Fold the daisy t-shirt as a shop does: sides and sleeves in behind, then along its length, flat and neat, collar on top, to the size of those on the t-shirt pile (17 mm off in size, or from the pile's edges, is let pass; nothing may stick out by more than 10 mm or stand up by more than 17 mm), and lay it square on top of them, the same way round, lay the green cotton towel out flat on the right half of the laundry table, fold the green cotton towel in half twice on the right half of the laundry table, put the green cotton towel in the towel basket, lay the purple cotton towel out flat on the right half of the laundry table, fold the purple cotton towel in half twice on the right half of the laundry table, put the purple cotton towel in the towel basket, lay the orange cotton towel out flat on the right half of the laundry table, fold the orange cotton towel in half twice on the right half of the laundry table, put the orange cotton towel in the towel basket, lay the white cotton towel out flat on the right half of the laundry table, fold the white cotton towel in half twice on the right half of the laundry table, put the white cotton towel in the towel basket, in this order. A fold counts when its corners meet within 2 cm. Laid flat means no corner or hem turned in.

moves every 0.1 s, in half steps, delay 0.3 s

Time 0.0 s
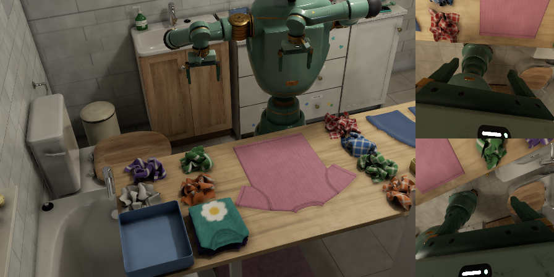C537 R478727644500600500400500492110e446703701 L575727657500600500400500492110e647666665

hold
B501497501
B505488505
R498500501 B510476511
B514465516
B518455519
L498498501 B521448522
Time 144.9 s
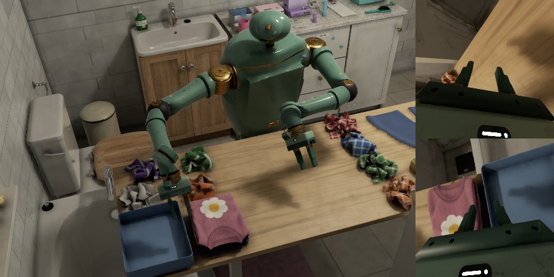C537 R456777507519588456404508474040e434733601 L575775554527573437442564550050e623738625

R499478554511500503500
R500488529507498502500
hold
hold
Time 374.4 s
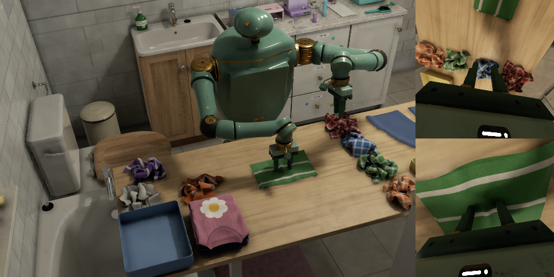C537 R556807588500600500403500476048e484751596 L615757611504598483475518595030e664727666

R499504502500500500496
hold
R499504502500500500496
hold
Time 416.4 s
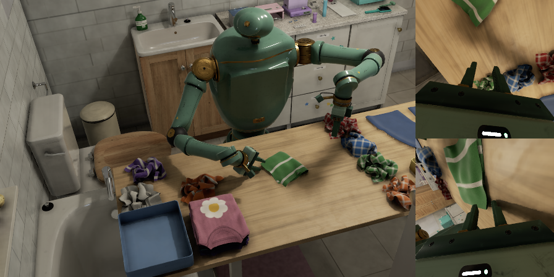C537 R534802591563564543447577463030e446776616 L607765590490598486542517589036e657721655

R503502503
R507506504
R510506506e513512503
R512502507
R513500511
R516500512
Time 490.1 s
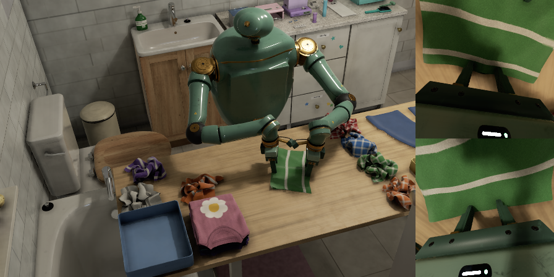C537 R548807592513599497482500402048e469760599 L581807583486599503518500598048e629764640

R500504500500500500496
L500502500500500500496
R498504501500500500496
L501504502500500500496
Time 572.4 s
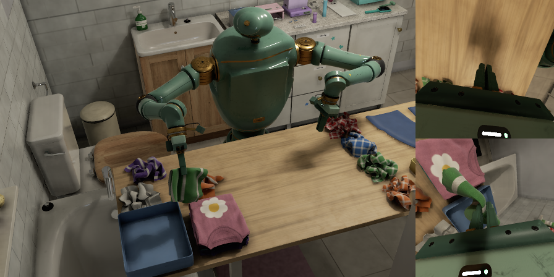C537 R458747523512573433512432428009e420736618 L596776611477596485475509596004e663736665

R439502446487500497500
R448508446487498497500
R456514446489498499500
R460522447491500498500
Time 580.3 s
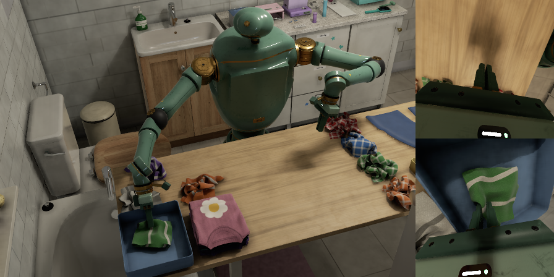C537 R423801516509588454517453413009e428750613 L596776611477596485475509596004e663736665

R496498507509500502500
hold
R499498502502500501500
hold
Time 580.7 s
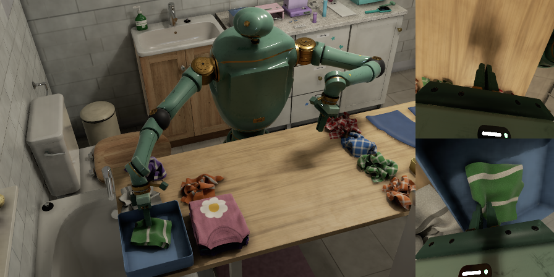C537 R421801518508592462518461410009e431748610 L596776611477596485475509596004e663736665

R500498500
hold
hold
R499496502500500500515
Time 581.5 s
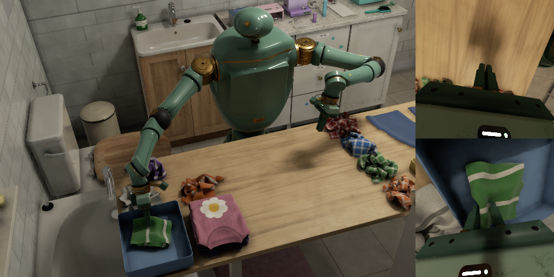C537 R421801518507593464518463409024e432747609 L596776611477596485475509596004e663736665

R495478512
R497474513
R499472513
R498462515
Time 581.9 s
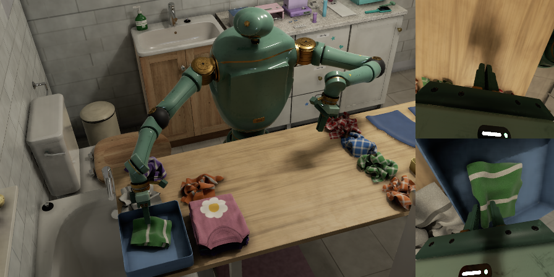C537 R421798519507593464518463409024e430747611 L596776611477596485475509596004e663736665

R495454518
R495450520
R495456520
R497472511
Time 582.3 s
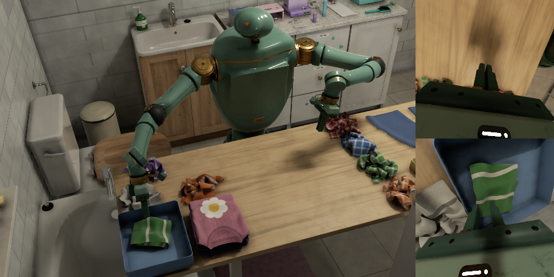C537 R420791522507593464518463409024e426745614 L596776611477596485475509596004e663736665

hold
hold
hold
hold
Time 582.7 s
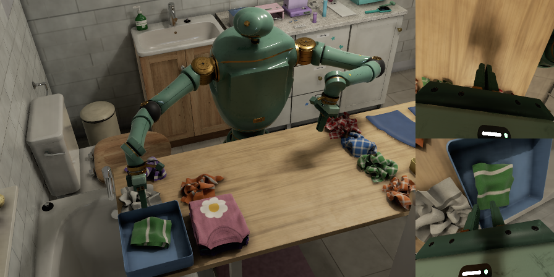C537 R419784525507593463518463409024e422743617 L596776611477596485475509596004e663736665

R492484517500496500506
R483470536500492500500
R469464559500488500500
R461466575499486498500
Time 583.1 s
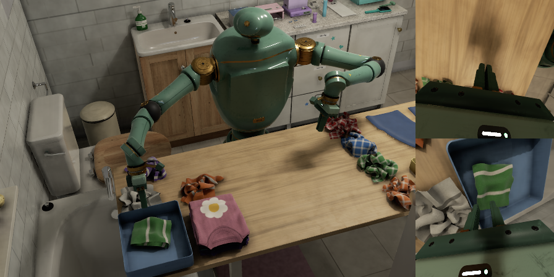C537 R419784525507593464519463409024e422743617 L596776611477596485475509596004e663736665

R458476587499484498500
R458486589499484498500
R456496589499482498500
R456500587497482497500
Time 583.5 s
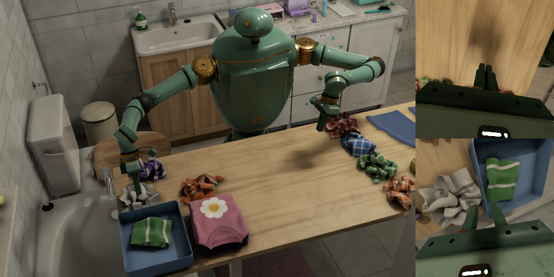C537 R413777538510593464526462411030e412739628 L596776611477596485475509596004e663736665

R456500587497482497500e476426584
R454496588497484497500e485436581
R454498590497484497500
R455504592497484497500
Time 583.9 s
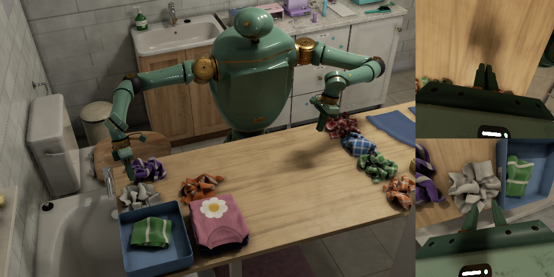C537 R404776557516592464537460416030e402726647 L596776611477596485475509596004e663736665

R456506587495482495500
R455508585495480495500
R456514587495480495500
R457524591494478493500e498522559
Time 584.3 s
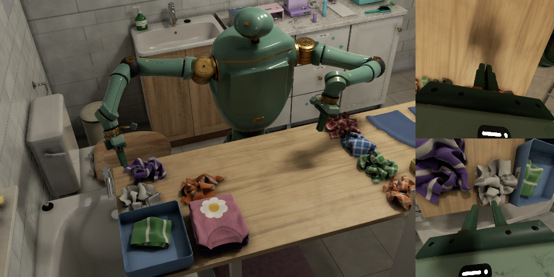C537 R395776575522590463546457422030e400714663 L596776611477596485475509596004e663736665

R457530585494478493500e494550554
R457532576494478493500e495562543
R468530557495482495500e497552526
R478526539497488497500e500538515
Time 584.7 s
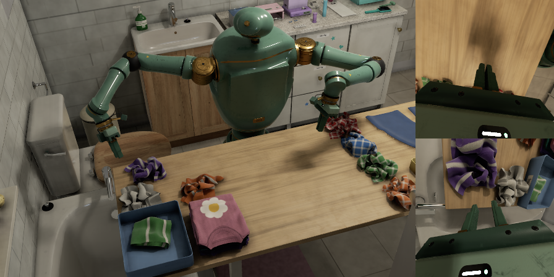C537 R385780594531587462555451432030e400714676 L596776611477596485475509596004e663736665

R489514520499492498500e499524502
hold
hold
hold
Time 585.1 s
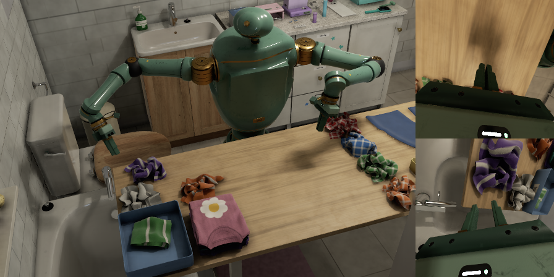C537 R379786605538585463561447441030e400725683 L596776611477596485475509596004e663736665

L500500500
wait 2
R504508499497494497494
R510520499496488493500e499522488
R516528498493480490500e500534484
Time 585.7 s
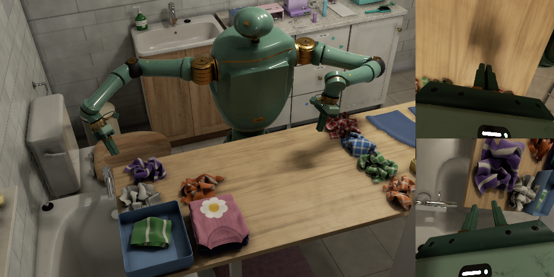C537 R379787605539585463561447442030e400726683 L596776611477596485475509596004e663736665

R517530495490474488500e499542473
R517532493490472486500e500542463
R515530494490474488500e501542458 Le500502500
R515526494493482490500e504540470
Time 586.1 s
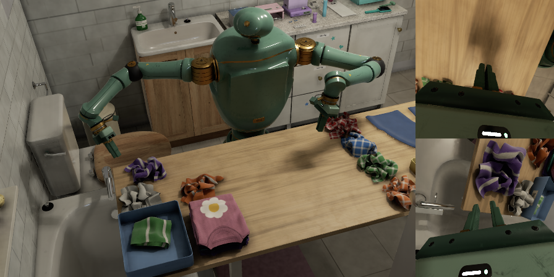C537 R381790605546582464563442449024e399730681 L596776611477596485475509596004e663736665

R515524494495492491500e506536484
R513526494495498491500e505530488
R512526492495500491500e505530488
R512518492496500493500e508526498
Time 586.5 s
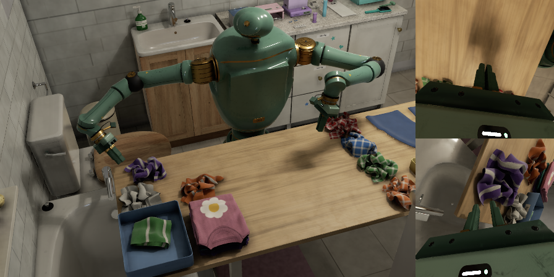C537 R385797603559574468565433465024e399740673 L596776611477596485475509596004e663736665

R512512497e505520503
R510508499499500498500e502512501
R507504496e505512503
R503500497
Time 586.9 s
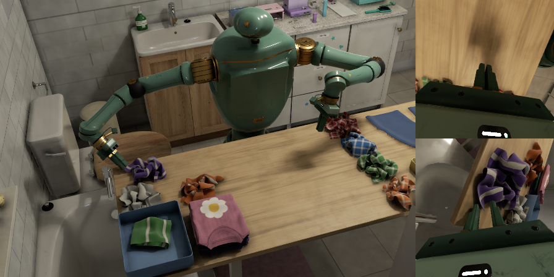C537 R387802601564569467561428468024e400746671 L596776611477596485475509596004e663736665

hold
hold
hold
hold
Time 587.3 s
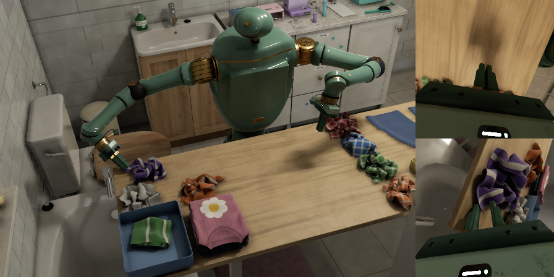C537 R389803601565569467561427468024e401748671 L596776611477596485475509596004e663736665

R502498499
R504498499e503510503
R506500498e503512503
R508498498e504512505
R510498497e504512505
R508496498e503512503
R506498498e503508503
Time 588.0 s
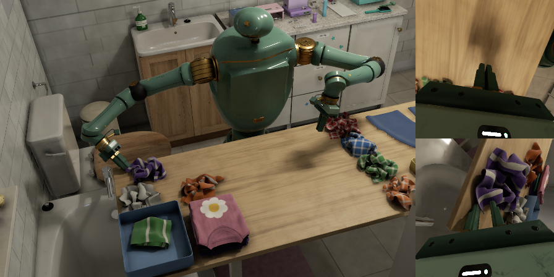C537 R390803600564569466561427468024e401750672 L596776611477596485475509596004e663736665

R505498496e504512501
Re501506498
hold
R501500502
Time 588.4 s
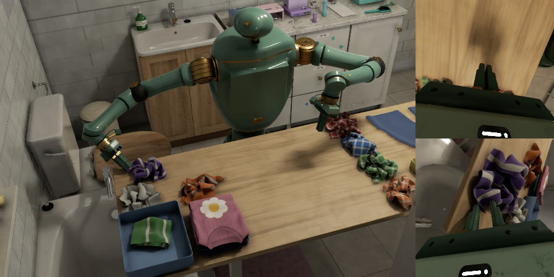C537 R391803600564569467561427468024e402752673 L596776611477596485475509596004e663736665

hold
hold
R500502500500500500495
R502504499e504512499
R502504499500500500495e506516500
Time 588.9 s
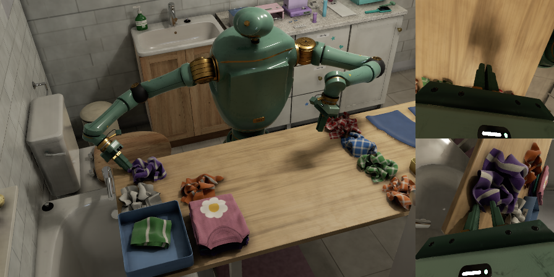C537 R392803599564569466561427468024e402753672 L596776611477596485475509596004e663736665

R501506502e506516500
R500506500498500501496e506514498
R502506499e506516498
R502502499500500500497
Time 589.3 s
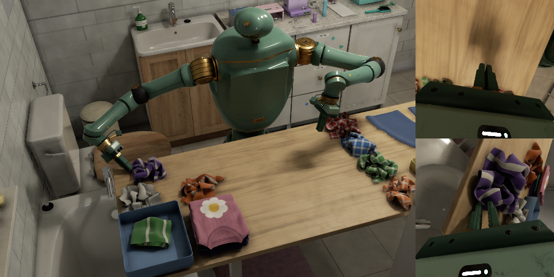C537 R392804599564569466561427468014e403755672 L596776611477596485475509596004e663736665

hold
R501500502500500500497
R501500502
hold
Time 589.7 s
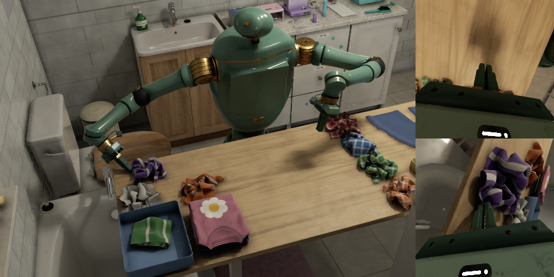C537 R392805599564569466561427468004e404757672 L596776611477596485475509596004e663736665

hold
hold
R500498500500500500505
hold
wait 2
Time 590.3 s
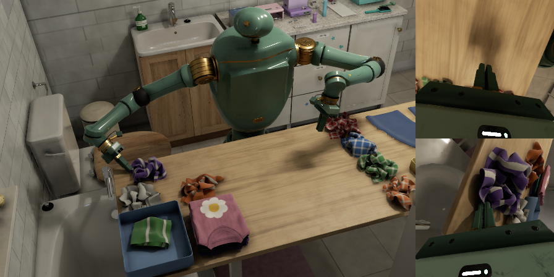C537 R392805599564569466561427468002e404758672 L596776611477596485475509596004e663736665

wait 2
R499496502501502502500
R497490505
R497482505503504503500
R499476502503504503500
R500468500501504504500
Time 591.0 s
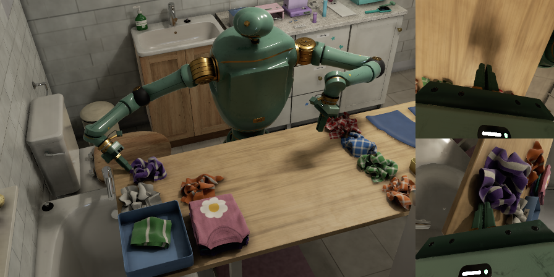C537 R392804600564569466561428467002e404757673 L596776611477596485475509596004e663736665

R502462499501506504500
R506456498503508503500
R508452498503506503500
R510450497503504503500
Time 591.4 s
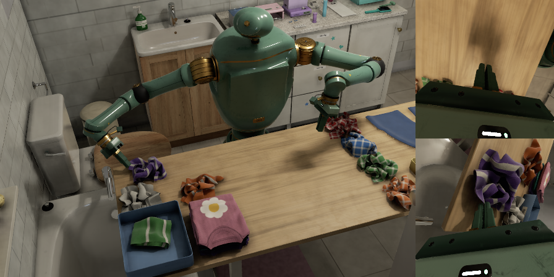C537 R392798600560571465562430464002e403755675 L596776611477596485475509596004e663736665

R512452497503504503500
R512462497501504502500
R508472498
R504484499500502500500
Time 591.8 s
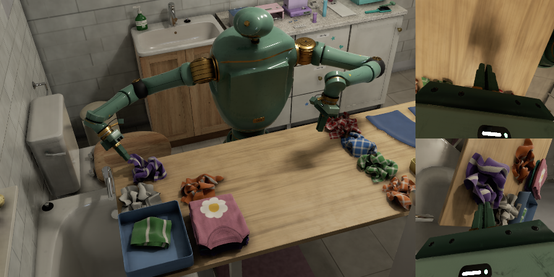C537 R394788599557574464562433460002e402752679 L596776611477596485475509596004e663736665

hold
hold
hold
hold
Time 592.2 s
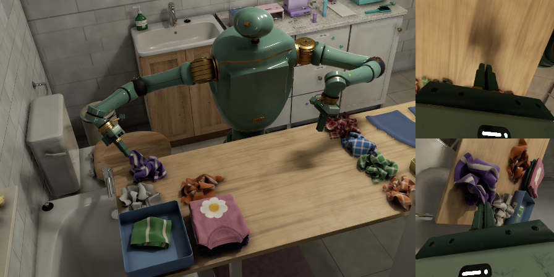C537 R395783598555575463562433459002e402749681 L596776611477596485475509596004e663736665

hold
hold
hold
hold
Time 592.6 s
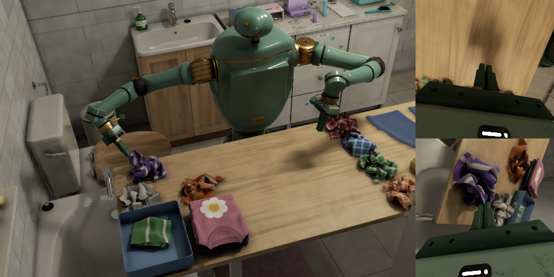C537 R395783599555575463562433459002e402749681 L596776611477596485475509596004e663736665

hold
R506482498
R513462494500502500500
R520444490499504498500
R523432487499504498500e498488499
R528426488499504498500
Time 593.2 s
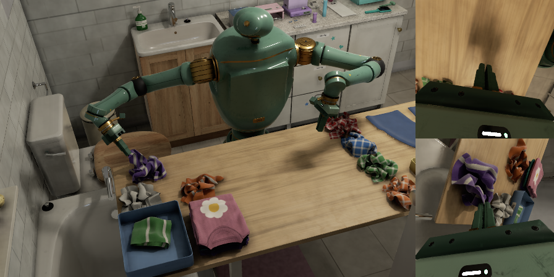C537 R396781598555575463562433458002e402749681 L596776611477596485475509596004e663736665

R531424491499504498500
R531422493499504498500
R531420491499504498500
R531416491497506497500
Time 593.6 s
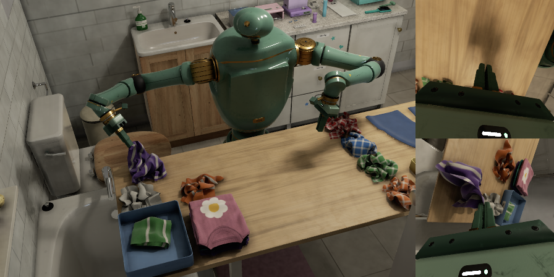C537 R401767596554574461560433456002e401746681 L596776611477596485475509596004e663736665

R531414493497506497500e495484491
R529410498496508495500
R524410497496508493500
R525412499496506493500
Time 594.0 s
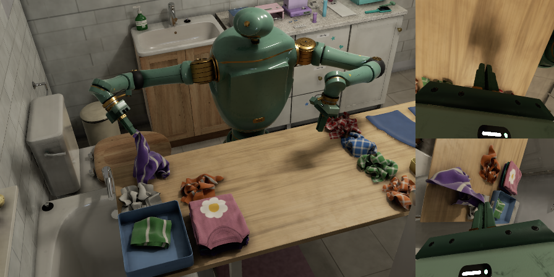C537 R407749594553573457557431455002e400740680 L596776611477596485475509596004e663736665

R527412501495506495500
R534412503495508495500
R538412504494508493500e498484471
R544414502494508493500e499486467
